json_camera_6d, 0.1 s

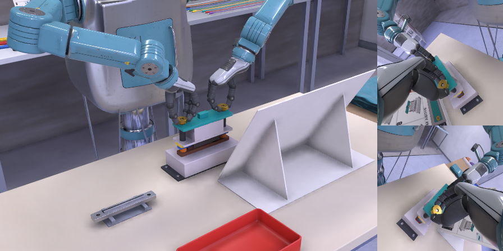R -18 -21 1289, 3 90 44, 73 -32 60, 22, tips 16 27 124, 24 64 125, 6 64 125. L 96 -59 1360, 4 89 45, 84 -27 47, 22, tips 15 -27 124, 24 -63 126, 6 -65 125. Base. Camera 713, -3 -90 -44
{"right": {"position": [-0.018, -0.021, 1.289], "rotation": [-0.683, -0.299, 0.666, 0.729, -0.323, 0.603], "gripper": 0.022, "thumb": [0.016, 0.027, 0.124], "index": [0.024, 0.064, 0.125], "middle": [0.006, 0.064, 0.125]}, "left": {"position": [0.096, -0.059, 1.360], "rotation": [-0.543, -0.359, 0.759, 0.839, -0.270, 0.472], "gripper": 0.022, "thumb": [0.015, -0.027, 0.124], "index": [0.024, -0.063, 0.126], "middle": [0.006, -0.065, 0.125]}, "base": [0.000, 0.000, 0.000]}

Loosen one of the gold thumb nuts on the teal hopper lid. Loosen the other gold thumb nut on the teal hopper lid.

{"right": {"position": [-0.018, -0.021, 1.289], "rotation": [-0.858, -0.198, 0.474, 0.513, -0.394, 0.763], "gripper": 0.007, "thumb": [0.016, 0.042, 0.120], "index": [0.023, 0.057, 0.123], "middle": [0.006, 0.056, 0.122]}, "left": {"position": [0.098, -0.058, 1.358], "rotation": [-0.747, -0.275, 0.605, 0.663, -0.356, 0.658], "gripper": 0.008, "thumb": [0.016, -0.043, 0.120], "index": [0.022, -0.054, 0.123], "middle": [0.006, -0.058, 0.123]}, "base": [0.000, 0.000, 0.000]}
